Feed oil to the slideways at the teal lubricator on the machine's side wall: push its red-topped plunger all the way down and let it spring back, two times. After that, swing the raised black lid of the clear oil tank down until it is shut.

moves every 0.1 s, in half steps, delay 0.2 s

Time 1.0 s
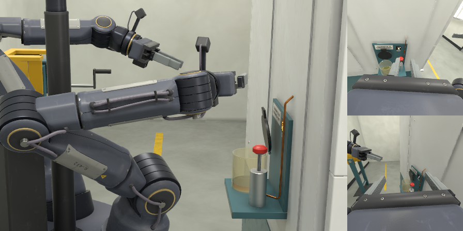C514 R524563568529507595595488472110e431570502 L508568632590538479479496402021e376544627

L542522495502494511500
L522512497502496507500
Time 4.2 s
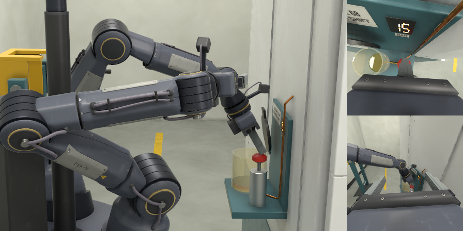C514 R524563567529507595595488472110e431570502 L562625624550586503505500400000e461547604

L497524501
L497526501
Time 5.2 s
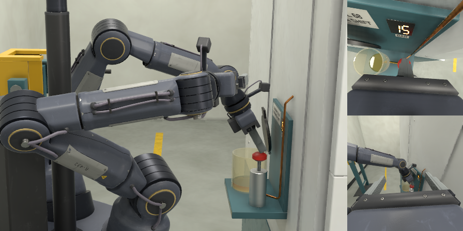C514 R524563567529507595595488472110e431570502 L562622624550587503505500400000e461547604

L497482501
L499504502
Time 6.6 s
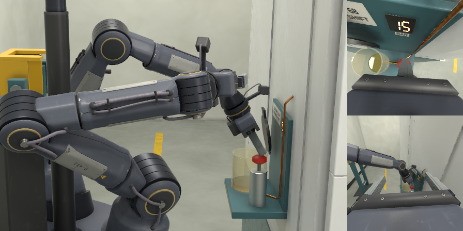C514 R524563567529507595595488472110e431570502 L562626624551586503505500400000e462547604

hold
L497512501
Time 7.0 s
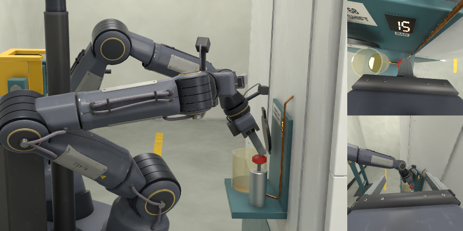C514 R524563567529507595595488472110e431570502 L562626624551586503505500400000e461547604

L497458503501500503540
L492452510499500502540
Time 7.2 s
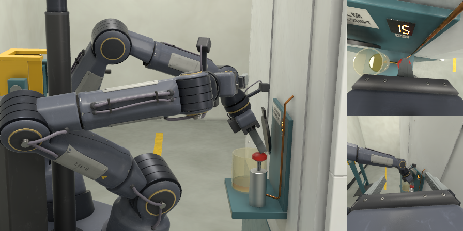C514 R525563567529507595595488472110e431570502 L562623624550587502505500400000e461547604

L490444522500502500540
L490440541501504498540
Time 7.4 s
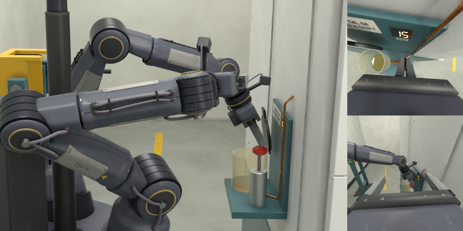C514 R525563567529507595595488472110e431570502 L561618624549587503505500400012e460546604

L491440558499504497531
L491442575499504497500
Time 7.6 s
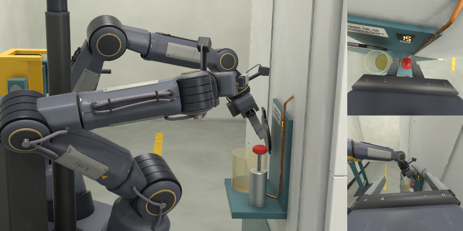C514 R525563568529507595595488472110e431570502 L560612627549587502504500400041e458545605

L496452581501506498500
L503462584
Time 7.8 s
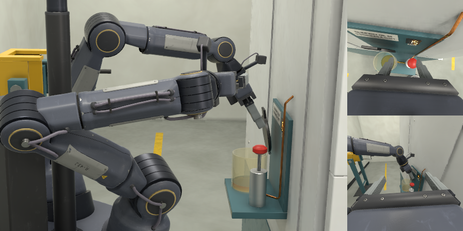C514 R525563568529507595595488472110e431570502 L560605635550586501502500400065e456543610

L508478577500504500500
L518502559
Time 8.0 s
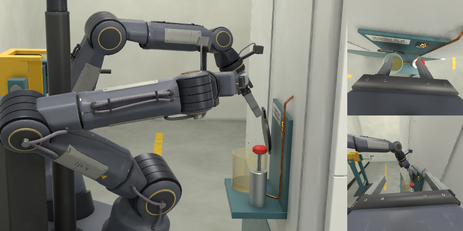C514 R524563568529507595595488472110e431570502 L559600644551586500500500400065e456543615

L527522539501502498500
L528530518
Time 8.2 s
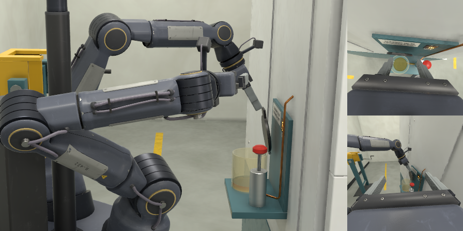C514 R525563568529507595595488472110e431570502 L561598652551586499499500400065e459544620

L521526505
L513518500
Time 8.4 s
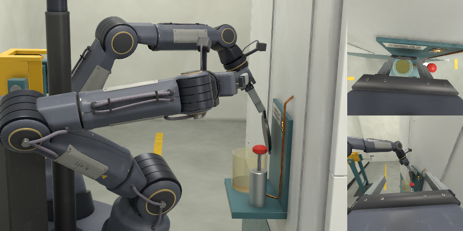C514 R525563568529507595595488472110e431570502 L564602655551586499498500400065e462547623

L506510500
L503504499
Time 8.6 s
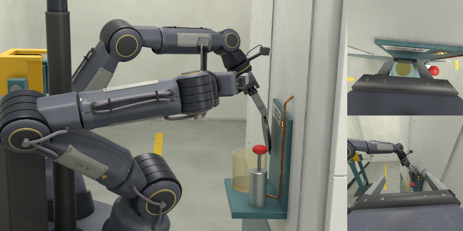C514 R525563568529507595595488472110e431570502 L567604656551586499498500400065e465548624

hold
hold
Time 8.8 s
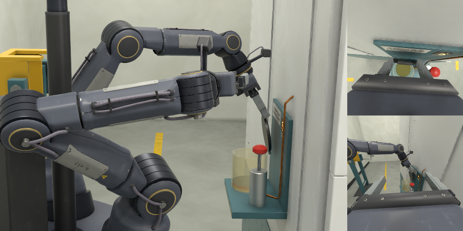C514 R525563568529507595595488472110e431570502 L567605656551586499498500400065e466549624

hold
hold
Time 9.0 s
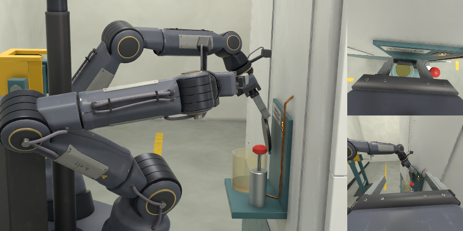C514 R525563568529507595595488472110e431570502 L568605655551586499498500400065e466549624

L497500501
hold
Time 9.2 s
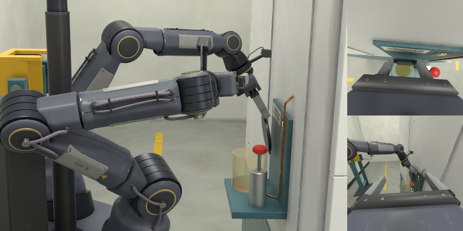C514 R525563568529507595595488472110e431570502 L568605655551586499498500400065e466549624

L495500502
L496498501
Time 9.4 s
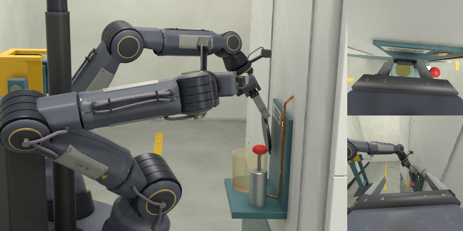C514 R525563568529507595595488472110e431570502 L567605655551586499498500400065e466549624

hold
hold
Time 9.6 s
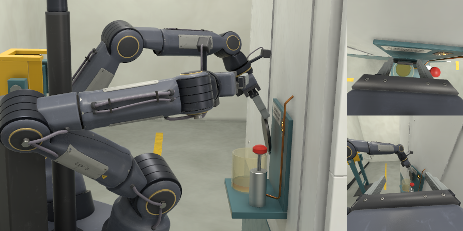C514 R525563568529507595595488472110e431570502 L567605656551586499498500400065e466549624

hold
L497500501500500500472
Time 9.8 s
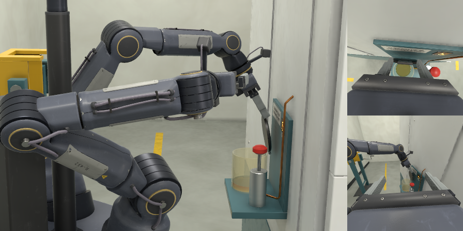C514 R525563568529507595595488472110e431570502 L567605656551586499498500400065e466549624

hold
hold
